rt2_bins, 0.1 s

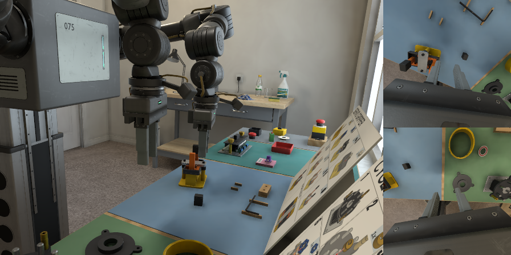R 420 -198 180, 0 0 -100, 11 -99 0, 40. L 475 35 127, 0 0 -100, 13 -99 0, 32. Base. Camera 654 -676 361, -28 93 -23, 95 30 4

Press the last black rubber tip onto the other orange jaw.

0 128 128 128 128 128 128 162 129 119 120 128 128 128 180 128 128 128
